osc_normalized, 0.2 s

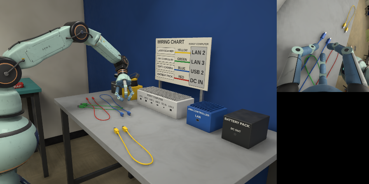R 532 -29 75, -28 -65 -71, -94 2 35, 27, tips 0 -21 146, 19 11 147, -19 10 146. Base. Camera -40 -974 381, 55 80 -24, 82 -57 0

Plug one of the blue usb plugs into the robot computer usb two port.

[-0.028, -0.084, -0.051, 0.000, 0.000, 0.000, 0.63, 0.000, 0.000, 0.000, 0.000, 0.000, 0.000, 0.000, 0.000, 0.000, 0.000, 0.000, 0.000]
